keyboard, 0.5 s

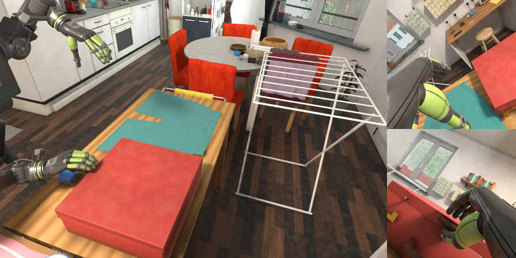R -349 607 593, 83 53 17, 53 -85 9, 31, tips 15 24 124, 21 70 126, 4 70 126, -12 71 122, -27 72 109. L -346 297 786, 24 97 -8, -93 25 28, 96, tips 15 12 123, 21 -106 124, 4 -106 125, -13 -107 122, -28 -104 102. Base. Camera 724, 2 59 81, 100 -3 0

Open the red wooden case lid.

R> d4 w1 x3 thumb 0 3 0 index 0 -4 0 middle 0 -3 0 ring 0 -2 0 little 0 -2 0
